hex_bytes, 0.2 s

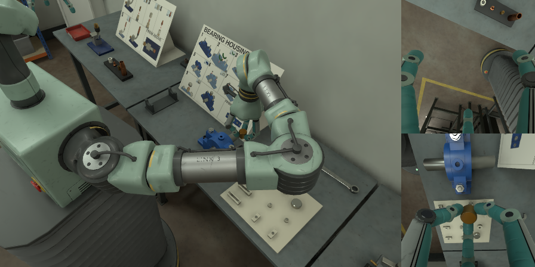R 132 627 563, 0 100 -1, 99 0 13, 21, tips 0 -17 146, 17 10 146, -16 10 146. L -584 468 1065, 0 100 0, 100 0 4, 142, tips 0 82 147, 71 -41 147, -71 -41 147. Base. Camera 792, 0 75 67, 100 0 0

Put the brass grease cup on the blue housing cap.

8B978180D7EB80F4B0F4C800800800800800800800800800800800800800800800000800800800800800800800800800800800800
